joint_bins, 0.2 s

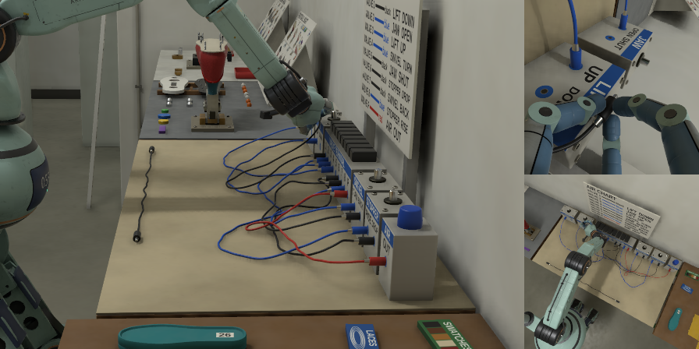R joints -5 58 76 -82 -55 52, 664 270 906, 36 85 -37, 31 27 91, 11, tips 0 -15 146, 9 5 145, -13 7 146. Torso joints 280. Base. Camera 401 -1763 1344, 7 96 -28, 100 -6 2

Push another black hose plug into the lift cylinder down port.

128 130 126 127 128 128 13 128 126 129 128 128 128 127 129 129 128 128 128 128
